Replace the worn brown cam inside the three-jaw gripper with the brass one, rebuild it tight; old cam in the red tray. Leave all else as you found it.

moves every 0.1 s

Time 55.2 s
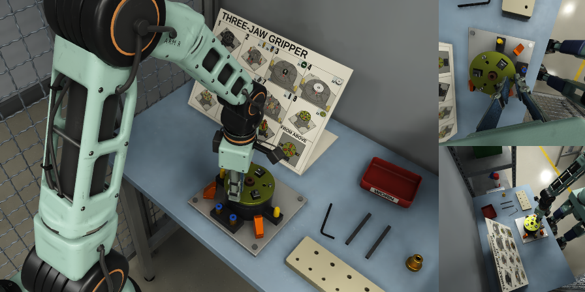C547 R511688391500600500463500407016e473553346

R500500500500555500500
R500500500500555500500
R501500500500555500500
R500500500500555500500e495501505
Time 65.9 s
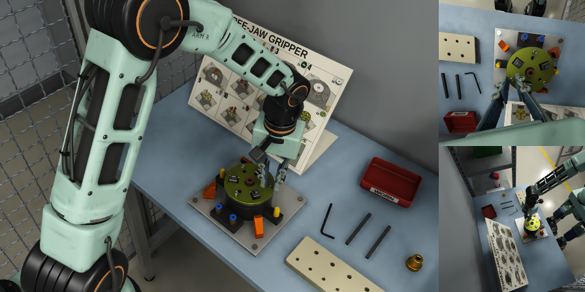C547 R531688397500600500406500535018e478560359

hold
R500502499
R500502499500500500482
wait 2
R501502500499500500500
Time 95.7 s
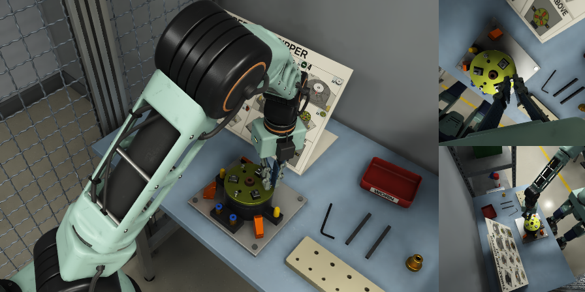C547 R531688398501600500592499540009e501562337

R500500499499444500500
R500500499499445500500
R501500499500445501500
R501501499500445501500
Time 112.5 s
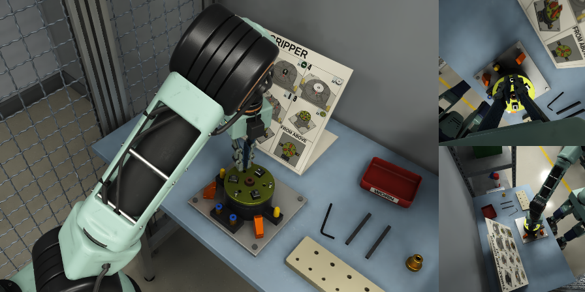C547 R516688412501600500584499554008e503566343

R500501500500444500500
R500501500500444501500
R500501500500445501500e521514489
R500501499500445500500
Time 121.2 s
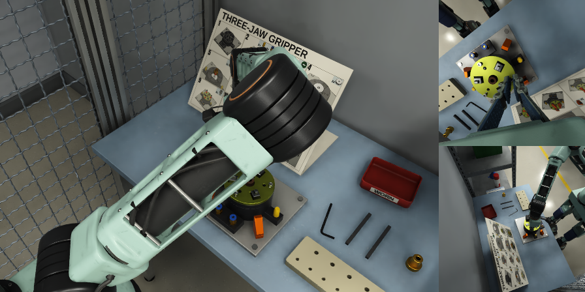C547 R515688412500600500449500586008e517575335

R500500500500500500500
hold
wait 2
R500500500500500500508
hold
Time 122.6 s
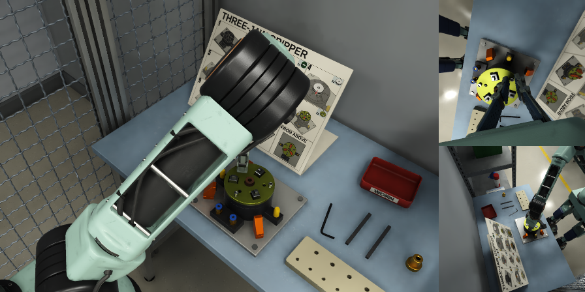C547 R516688412500600500522500597016e510570339

R500500500500556500500e484489508
R500500500500556500500
R500500501500556500500
R500500500500555500500
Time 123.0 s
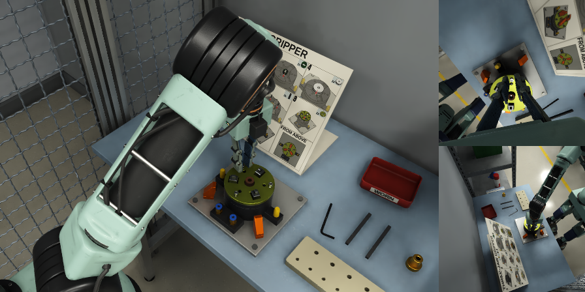C547 R516688412500600500588500548016e503566343

R500500500500555500500
R500500500500556500500
R500500500499555500500e487495508
R500500500499556500500
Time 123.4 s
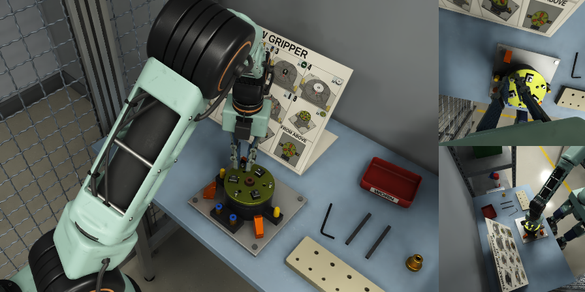C547 R516688412500600500594500467016e496563347

R500500500500555500500
R499501500500555500500
R500500500500556500500
R500500500500555499500
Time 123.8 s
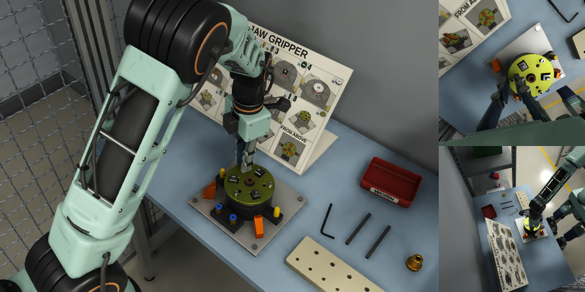C547 R516688412500600500539500408016e490561351

R500500500500555500500
R499500500500555500500e490499507
R500500500500556500500
R500500500500556500500
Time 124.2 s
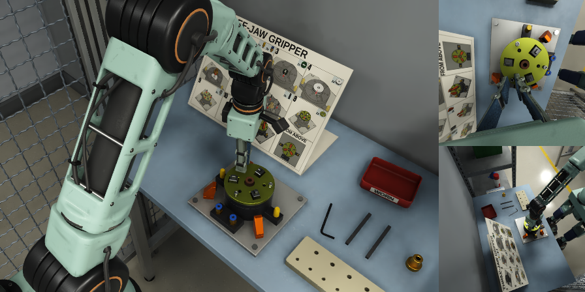C547 R516688412500600500467500406016e485560354

R500500500500555500500
R500500500500555500500
R500500500500555500500
R500500500499555500500
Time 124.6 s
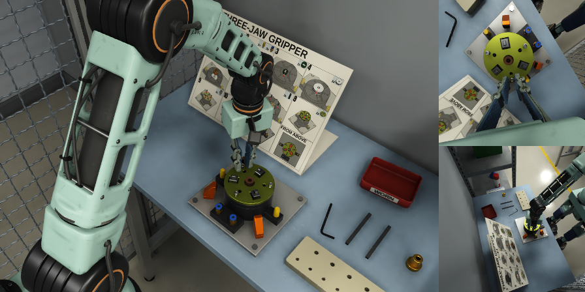C547 R516688412499600500404499471016e479560357

R500500500499555500500
R500501500500541499500e493500504
R500501499500518499500
hold
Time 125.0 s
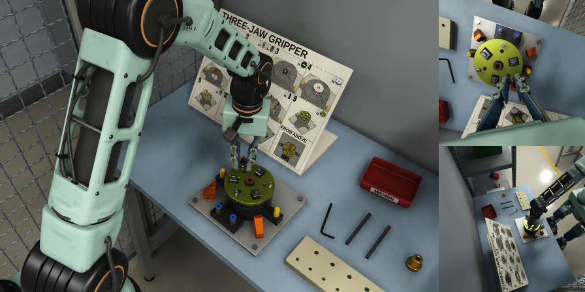C547 R516689412500600500402500518016e476560360

hold
R500500500500500500491
R500501500
hold
hold
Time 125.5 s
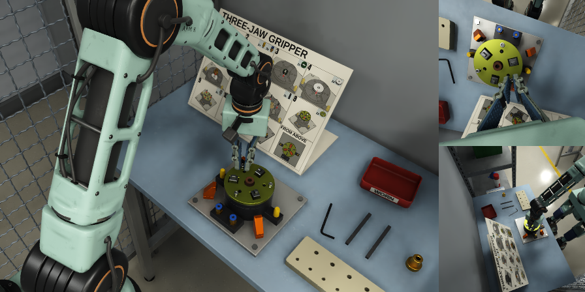C547 R516689412500600500402500518009e476560360

R501501500
hold
R501501500500494500497
R501501500500474500500
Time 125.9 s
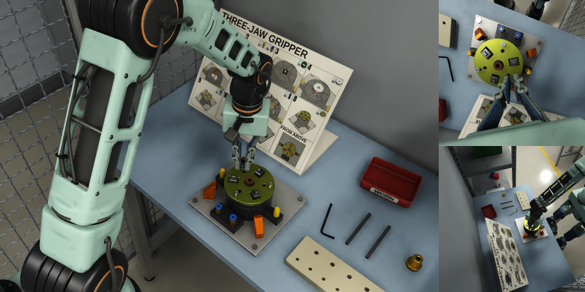C547 R516689412500600500401500510009e476560360

R501501500500455500500
R501501500500446500500
R501501500500444500500
R501501500500444500500
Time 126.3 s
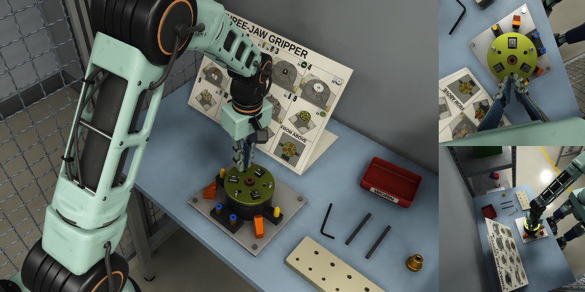C547 R516688412500600500423500436009e480560357

R501501500500444500500
R500501499500443500500
R500501499500443500500
R500501499500444500500e516503491
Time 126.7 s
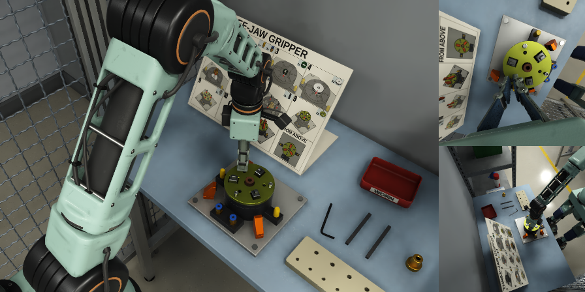C547 R516688412500600500497500400009e485560353

R500500499499444500500
R500500499499445501500
R500500499500445501500
R500500499500445500500
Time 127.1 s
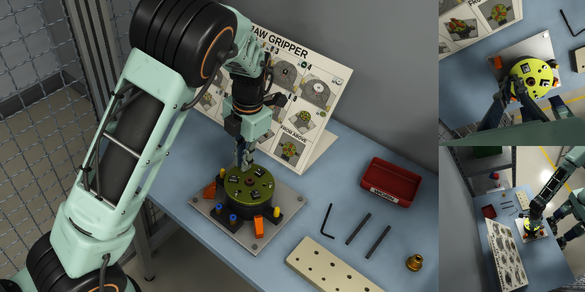C547 R516688412500600500572500431009e491561349

R500500499500445500500
R500500499499444500500e517506490
R500500499500444500500
R500500499500445500500
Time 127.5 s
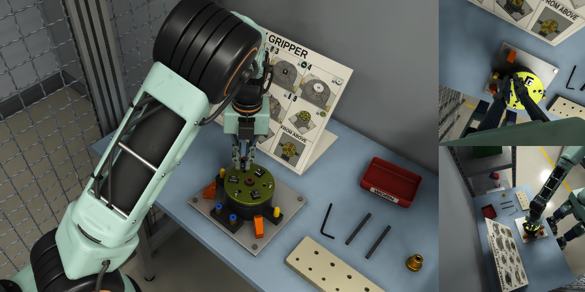C547 R516688412501600500600499508009e498563345

R501500499500444500500
R501500499499445500500
R501500499499445500500
R501500499500444500500e520511489
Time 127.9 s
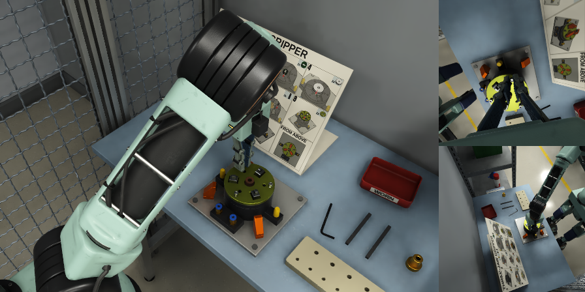C547 R515688412501600500561500579009e504567342

R501500499500445501500
R501500499500445500500
R501500499500445500500
R502500499500445500500
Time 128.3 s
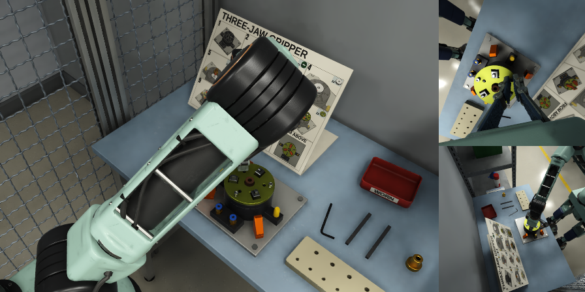C547 R515688412500600500482500598009e512572337

R502500500500450500500
R502500500500471500500e512510495
R501500500500490500500
hold
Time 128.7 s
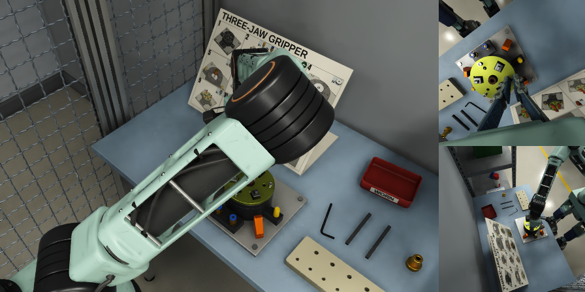C547 R515688412500600500447500585009e517576335

hold
R502500500500501500507
R501500500
hold
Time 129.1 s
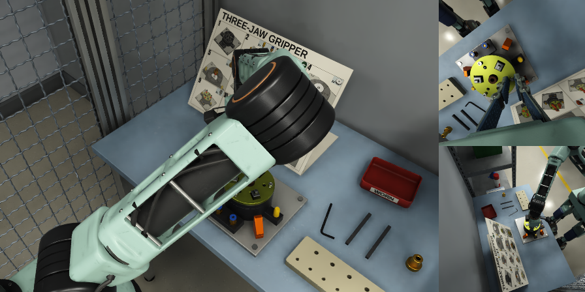C547 R516688412500600500448499585016e517576335

hold
R500500500500506500500
R500500500500526500500
R499500500500545500500
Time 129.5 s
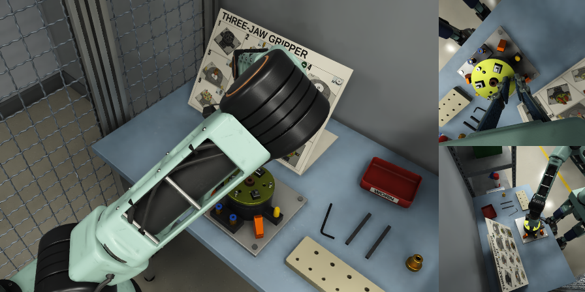C547 R516688412500600500471499596016e516574336

R499500500500553500500
R499500500500556500500
R499500500500556500500e483489509
R499500500499556500500
